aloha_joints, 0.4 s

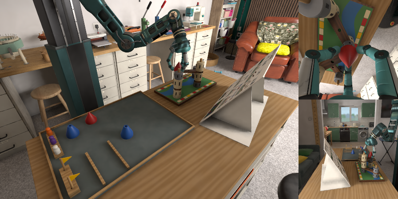R joints -35 29 93 -36 -100 -128, 500 211 128, 0 0 -100, -86 50 0, 42, tips 0 -30 152, 26 15 152, -24 14 152. Torso joints 720. Base. Camera 829 -546 470, -47 68 -56, 83 56 -2
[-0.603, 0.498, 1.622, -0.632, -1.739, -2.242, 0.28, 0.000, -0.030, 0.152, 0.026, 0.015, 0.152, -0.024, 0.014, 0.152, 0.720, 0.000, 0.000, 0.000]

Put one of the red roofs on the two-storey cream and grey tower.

[-0.603, 0.498, 1.622, -0.633, -1.738, -2.242, 0.32, 0.000, -0.033, 0.152, 0.029, 0.016, 0.152, -0.027, 0.016, 0.152, 0.720, 0.000, 0.000, 0.000]
